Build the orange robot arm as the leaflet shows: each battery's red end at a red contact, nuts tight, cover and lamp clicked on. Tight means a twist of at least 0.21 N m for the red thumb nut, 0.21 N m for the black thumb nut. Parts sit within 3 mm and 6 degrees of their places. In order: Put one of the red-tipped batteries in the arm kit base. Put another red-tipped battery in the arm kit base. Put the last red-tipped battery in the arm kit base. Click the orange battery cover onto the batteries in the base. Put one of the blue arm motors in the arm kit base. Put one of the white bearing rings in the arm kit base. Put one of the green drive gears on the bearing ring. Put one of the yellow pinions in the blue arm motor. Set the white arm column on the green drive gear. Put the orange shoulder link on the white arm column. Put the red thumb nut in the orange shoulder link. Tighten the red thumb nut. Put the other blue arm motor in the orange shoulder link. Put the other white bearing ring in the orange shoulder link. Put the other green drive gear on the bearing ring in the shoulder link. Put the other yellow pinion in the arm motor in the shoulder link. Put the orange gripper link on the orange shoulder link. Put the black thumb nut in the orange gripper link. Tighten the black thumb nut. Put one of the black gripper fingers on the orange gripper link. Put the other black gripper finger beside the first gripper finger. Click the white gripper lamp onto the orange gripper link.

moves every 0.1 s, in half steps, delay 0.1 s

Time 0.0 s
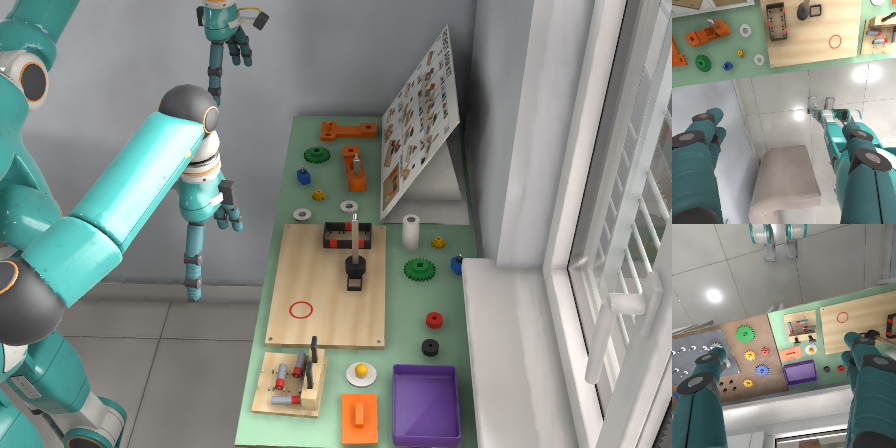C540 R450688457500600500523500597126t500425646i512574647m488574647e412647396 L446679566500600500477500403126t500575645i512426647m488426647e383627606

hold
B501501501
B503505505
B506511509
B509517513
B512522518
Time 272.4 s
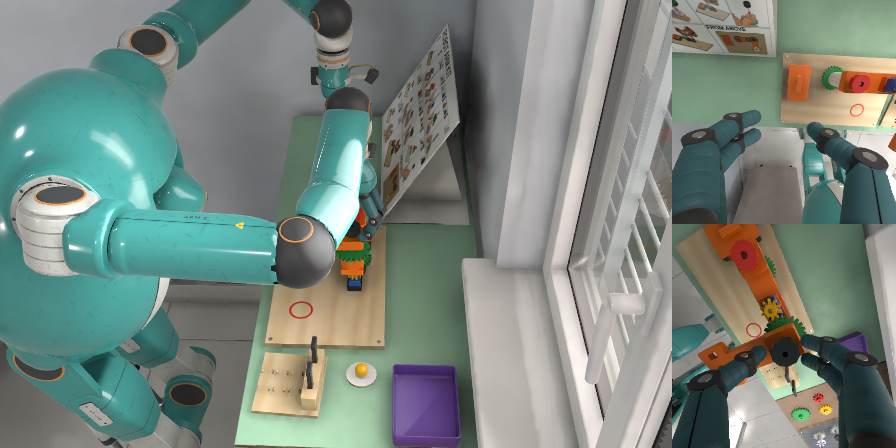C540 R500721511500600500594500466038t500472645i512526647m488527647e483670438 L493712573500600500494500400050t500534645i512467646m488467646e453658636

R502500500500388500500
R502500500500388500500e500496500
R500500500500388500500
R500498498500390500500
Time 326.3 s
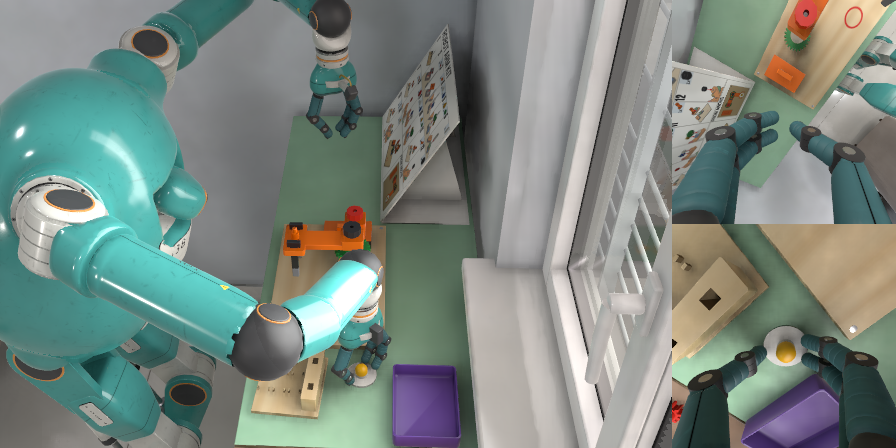C540 R503772474500600500568500573037t500472645i512526647m488527646e473684412 L493712573501600500409501458011t500515645i512486647m488486647e453660636

hold
Rt500508500i500491500m500492500
Rt500512500i500488500m500489500
Rt500512500i500488500m500488500
Rt500505500i500494500m500490500
Rt500505500i500494500m500495500
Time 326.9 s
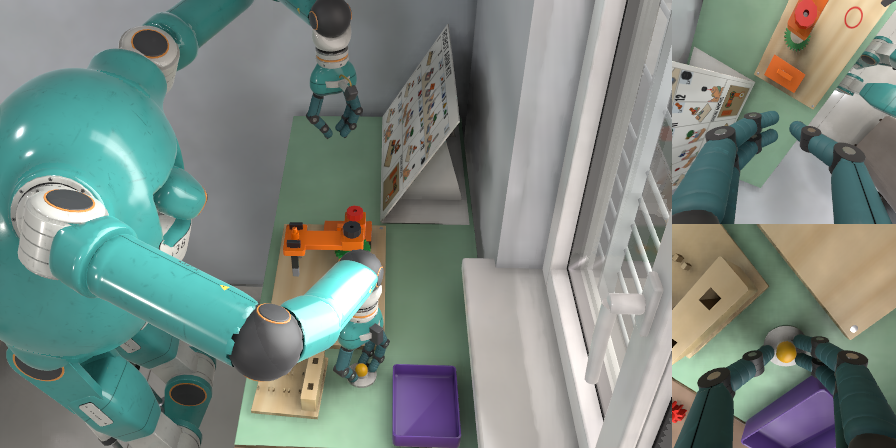C540 R503772474500600500568500573018t500482646i512517647m488518647e473684412 L493712573501600500409501458011t500515645i512486647m488486647e453660636

Rt500503499i500498499m500499499
Rt500507497i500495498m500497498
Rt500511495i500493496m500494497
Rt500511495i500491496m500492497
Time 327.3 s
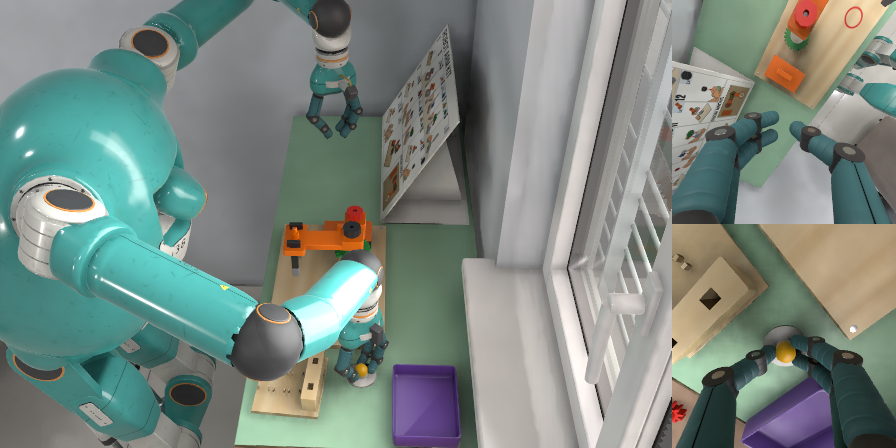C540 R503772474500600500568500573014t500484646i512515647m488516647e473684412 L493712573501600500409501458011t500515645i512486647m488486647e453660636

Ri500491497
Rt500510496
hold
hold
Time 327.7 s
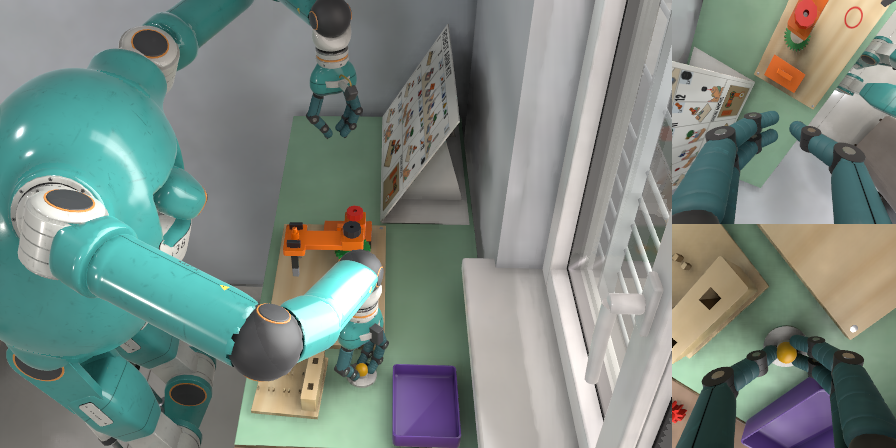C540 R503772474500600500568500573013t500485645i512514646m488515646e473684412 L493712573501600500409501458011t500515645i512486647m488486647e453660636

R498486500
R498466500
R500440500
R500422500e499450490
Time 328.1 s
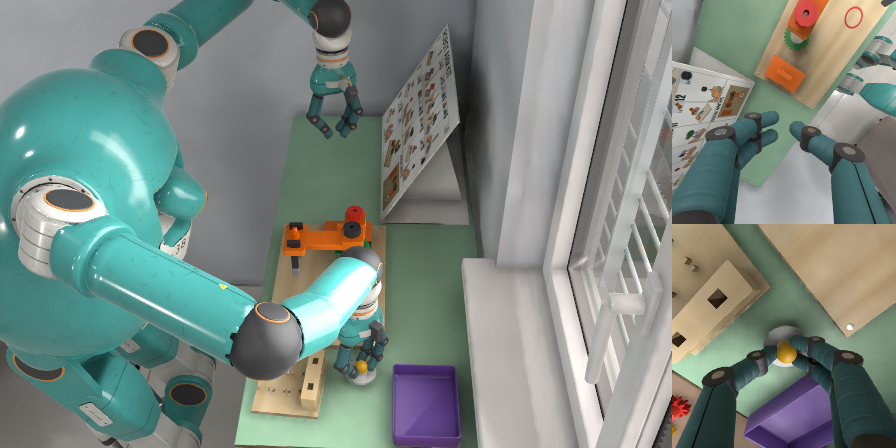C540 R502769474500600500568500573013t500485645i512514647m488515646e472682411 L493712573501600500409500458011t500515645i512486647m488486647e453660636

R498408500
R496400500
R496400502500502500500
R495400506
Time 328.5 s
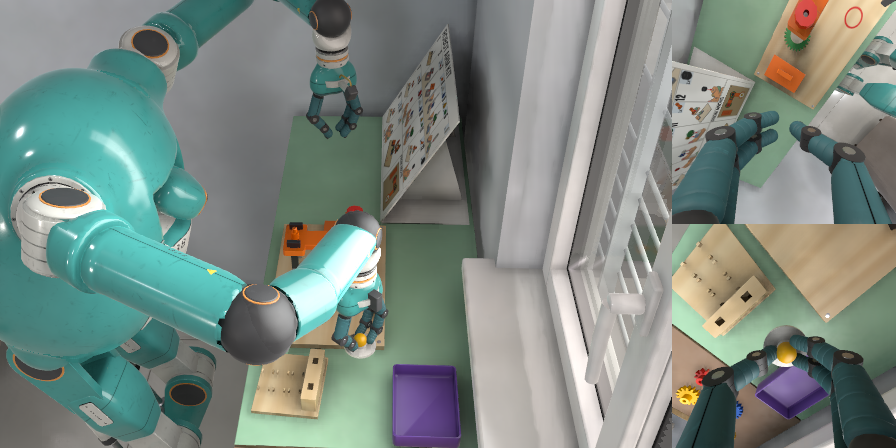C540 R502749474500600500568499573013t500485645i512514647m488515646e472671408 L493712573501600500409501458011t500515645i512486647m488486647e453660636

R488406521500504502500e499446506
R476414538500504500500
R462432556500504500500
R451448567500504500500
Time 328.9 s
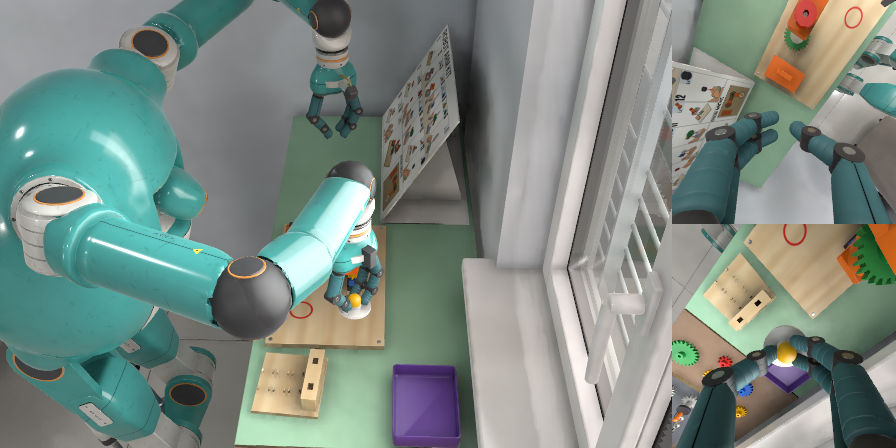C540 R499729478501600501570499571013t500485645i512514647m488515646e471659409 L493712573501600500409500458011t500515645i512486647m488486647e453660636

R446460575500506500500
R443466578
R443468578500504500500
R448466573500504500500e519472564
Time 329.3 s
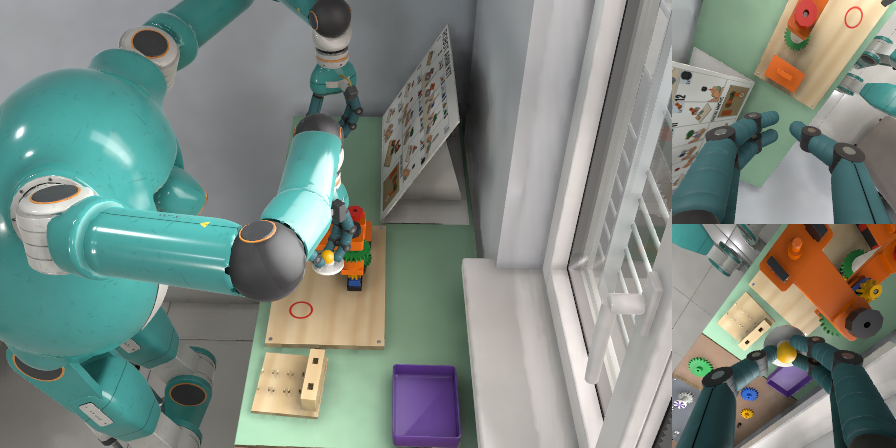C540 R488719493501600500572499569013t500485645i512514647m488515646e476654419 L493712573501600500409500458011t500515645i512486647m488486647e453660636

R453474565e514472558
R460484556502502500500
R469498541
R479510526
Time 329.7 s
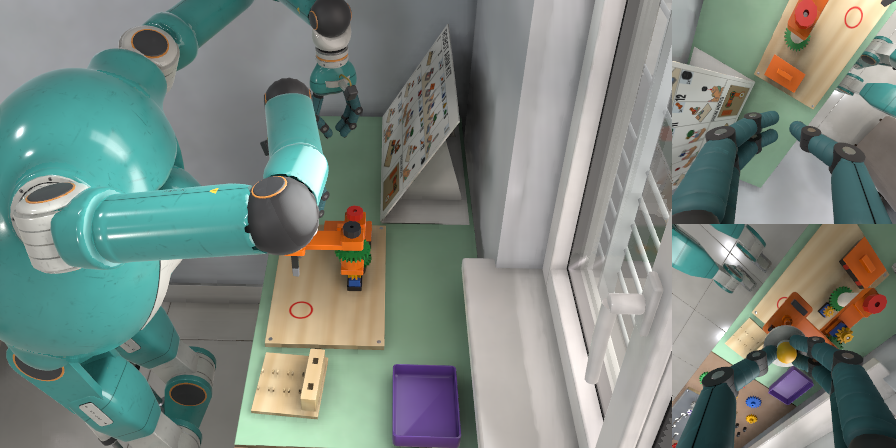C540 R477714508502600501574498567012t500485645i512514647m488515646e479649433 L493712573501600500409501458011t500515645i512486647m488486647e453660636

R491510513
hold
R500500500
hold
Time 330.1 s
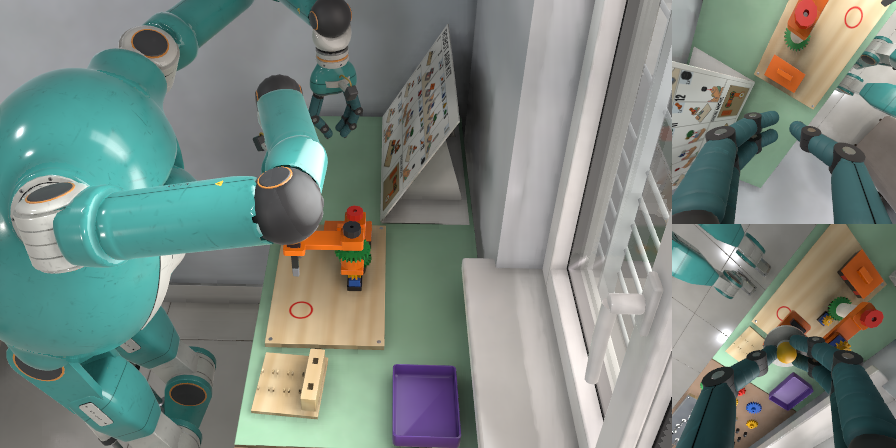C540 R474715511502600501574498567012t500485645i512514647m488515646e480650437 L493712573501600500409500458011t500515645i512486647m488486647e453660636

hold
R500506500
R500510500502500500500
R500510500
R500508498
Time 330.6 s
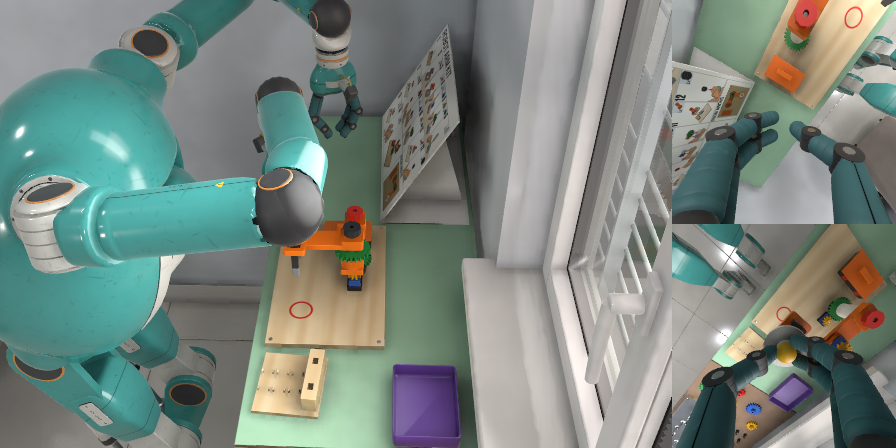C540 R474716511502600502574498567012t500485645i512514647m488515646e480650436 L493712573501600500409501458011t500515645i512486647m488486647e453660636

R500508500
R500508502
R500508502
R502510502
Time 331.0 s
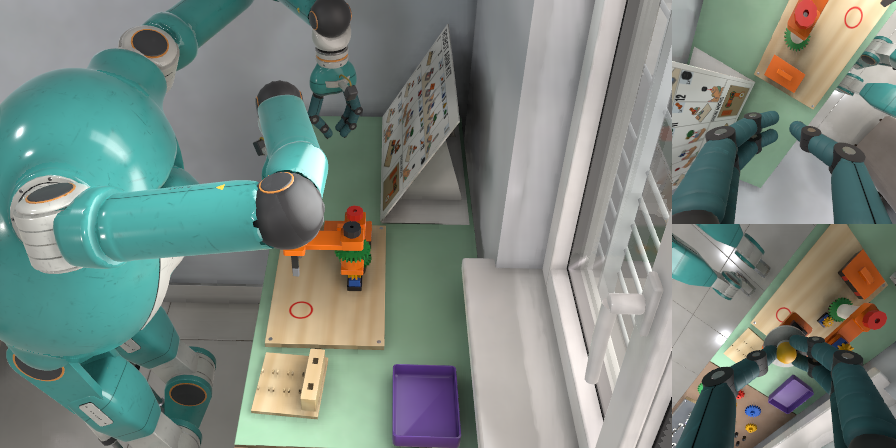C540 R474717511502600502574497567012t500485645i512514646m488515646e480651436 L493712573501600500409501458011t500515645i512486647m488486647e453660636

hold
R500504502
R500502500
R500504500
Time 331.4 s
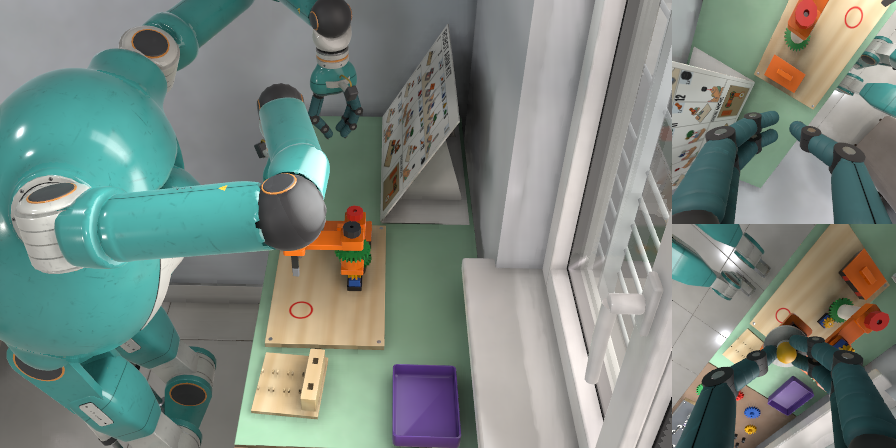C540 R474719512501600502574498567012t500485645i512514647m488515646e481652437 L493712573501600500409500458011t500515645i512486647m488486647e453660636

R500504502
R500504502
hold
hold
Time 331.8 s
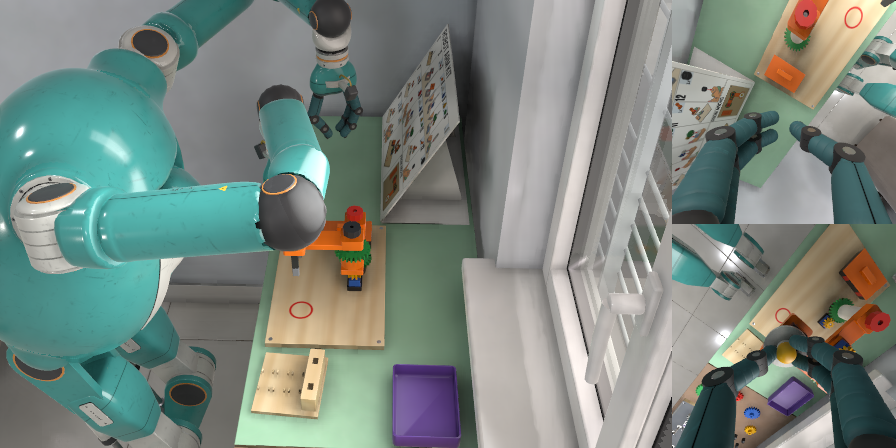C540 R474720512502600502574498567012t500485645i512514646m488515646e481653437 L493712573501600500409501458011t500515645i512486647m488486647e453660636

Rt500505499i500496499m500496499
R498502500t500499500i500499500m500499500
Rt500498500i500501500m500501500
R498498498t500497500i500503500m500503500
R495478489t500496500i500504500m500504500
R492454477t500492500i500509499m500508499
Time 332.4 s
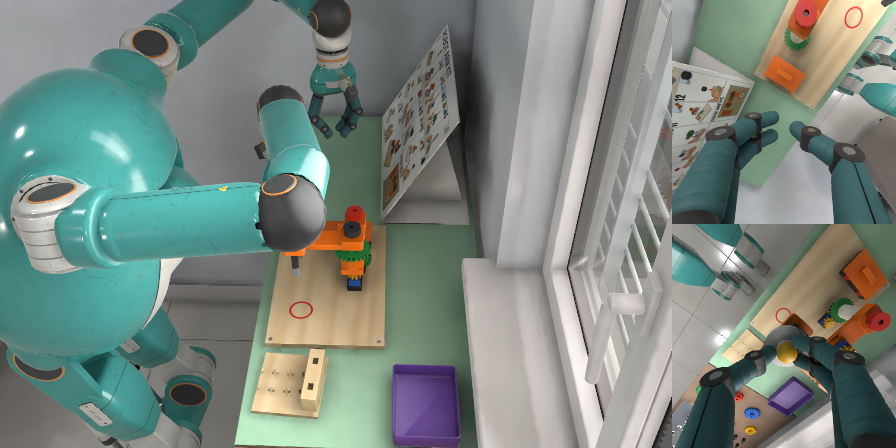C540 R474719511501600502574498567018t500483645i512517647m488518647e481653436 L493712573501600500409500458011t500515645i512486647m488486647e453660636

R489444455t500484500i500517498m500517499
R483448434t500485500i500517499m500515500
R480458425t500489500i500511500
R478466425e460474427
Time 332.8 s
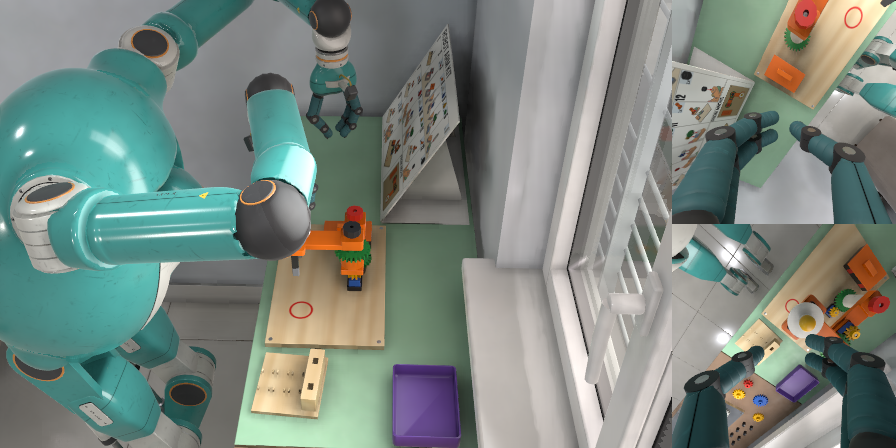C540 R471708500502600502574497567048t500468645i512533646m488533646e477647427 L493712573501600500409500458011t500515645i512486647m488486647e453660636

R481474436m500501500e461478435
R484478444e465490448
R487482456
R491488469
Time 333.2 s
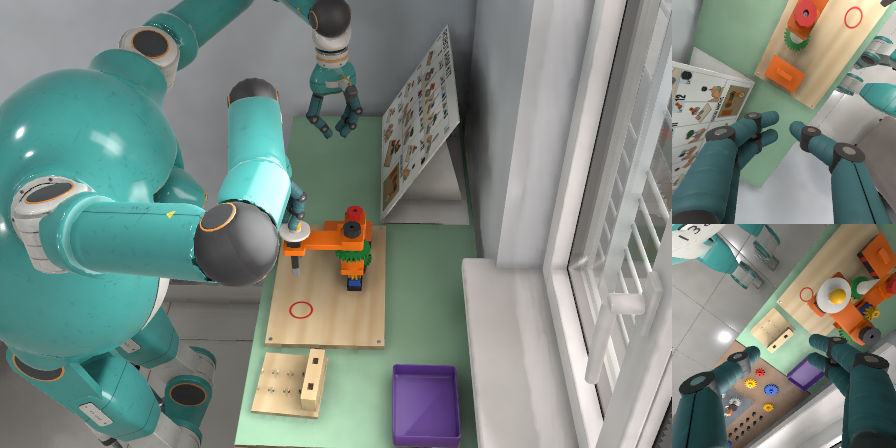C540 R468702487502600502574497567053t500465645i512535646m488535646e468643412 L493712573501600500409501458011t500515645i512486647m488486647e453660636

R498494486
R498498496
R500500500
hold
Lt500504500i500496500m500496500
Lt500513500i500487500m500488500
